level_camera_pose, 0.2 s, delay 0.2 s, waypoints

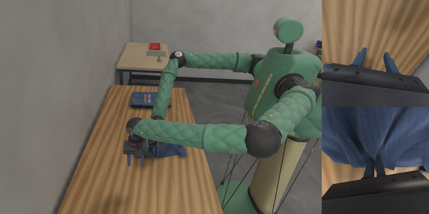R 19 889 1060, 0 100 0, 89 0 45, 8. L -75 748 805, 0 100 0, -100 0 -4, 50. Base. Camera 910, 3 47 88, 100 -6 0
R505722515500600500589500545008 L481687451500600500400500496050 B500500500

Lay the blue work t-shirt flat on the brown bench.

R503715517500600500580500560008
